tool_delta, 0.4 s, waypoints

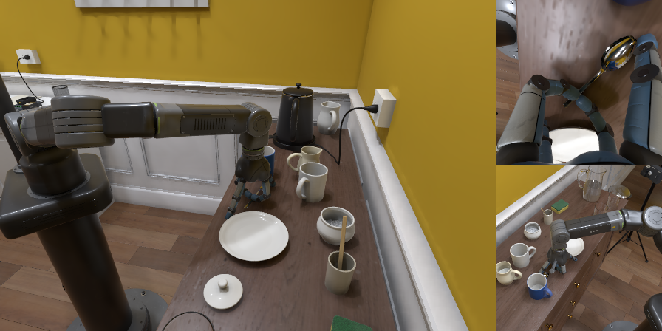R 12 495 661, 0 100 0, 77 0 -64, 0, tips 0 -11 129, 102 0 139, 0 4 128, -103 0 139. Camera 500, 0 50 87, 100 0 0

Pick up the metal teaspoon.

R500500474t500500504i513500490m500503505r489500490
